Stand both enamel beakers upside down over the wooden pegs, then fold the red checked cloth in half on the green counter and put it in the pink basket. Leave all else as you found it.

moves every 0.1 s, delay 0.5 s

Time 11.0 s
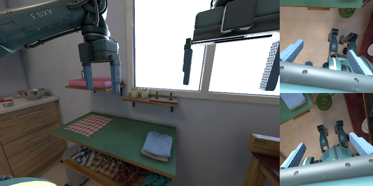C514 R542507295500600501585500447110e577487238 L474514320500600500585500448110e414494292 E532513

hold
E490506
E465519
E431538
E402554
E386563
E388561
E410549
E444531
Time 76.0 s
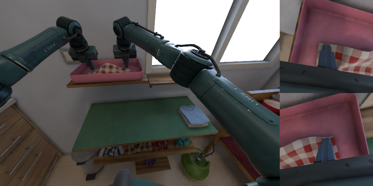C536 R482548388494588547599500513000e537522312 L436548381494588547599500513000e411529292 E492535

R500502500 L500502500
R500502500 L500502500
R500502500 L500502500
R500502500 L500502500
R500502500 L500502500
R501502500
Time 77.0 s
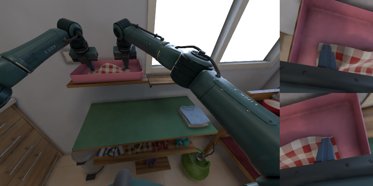C536 R482550388494588547599500513000e538523312 L436550381494588547599500513000e411529292 E492535

hold
R500501500 L500502500
R500503500 L500503500
R500504500 L499504500
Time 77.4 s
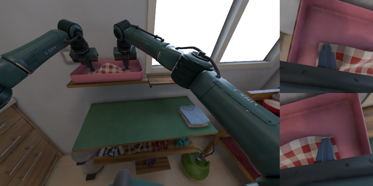C536 R482551388494588547599500513000e538524313 L436550381494588547599500513000e410530292 E492535

R500504500 L500503500
L500502500
R500503500 L500502500
R500503500 L500503500
R500503500
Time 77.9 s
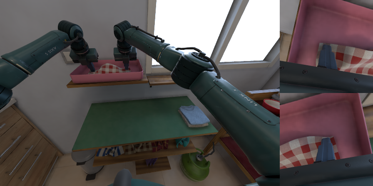C536 R483551388494588547599500513000e539524313 L436551381494588547599500513000e410530292 E492535

R500504501
R500504501499500500500
R501503501 L499503500
R502503501 L498504501
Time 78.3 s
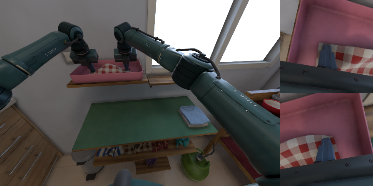C536 R483552388494588547599500513000e539525313 L436552381494588547599500513000e410531292 E492535

R504503501 L496503500
R505503501 L494503500
R506503502 L494504500
R506504502 L494503500
R505503502 L494503500
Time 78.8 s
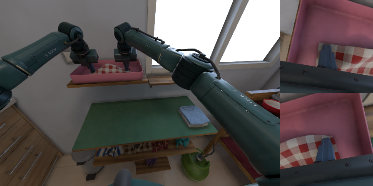C535 R483552388494588547599500513000e539525313 L436552381494588547599500513000e409531292 E492535

R505503502 L494504501
hold
hold
hold
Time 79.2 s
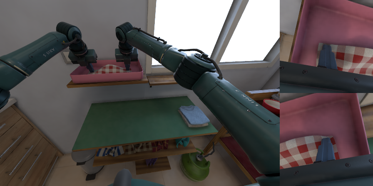C535 R484552388494588547599500513000e542525314 L435552381494588547599500513000e408531291 E492535

R501500501 L498500500
R502495501 L498495500
R501486499 L499487499
R501477495 L502477496
